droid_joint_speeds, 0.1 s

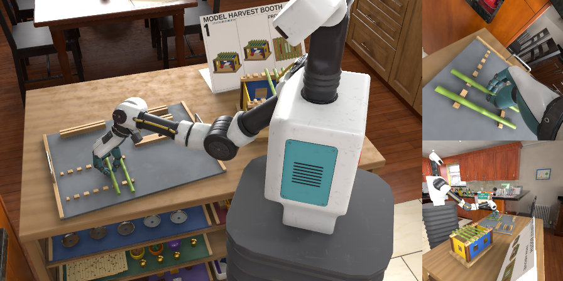R joints 37 4 61 28 -70 -44, 612 -201 31, 0 0 -100, 78 63 0, 7, tips 15 35 124, 24 57 125, 6 57 125, -10 43 56, -22 42 51. Torso joints 455. Base. Camera -44 769 1076, 24 -73 -64, -96 -29 -2

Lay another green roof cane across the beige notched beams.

[0.00, 0.00, 0.00, 0.00, 0.00, 0.00, 0.96, 0.000, -0.040, 0.010, 0.005, 0.025, 0.005, 0.000, 0.020, 0.005, 0.000, 0.000, 0.000, 0.000, 0.000, 0.000, 0.000, 0.000, 0.000, 0.00]
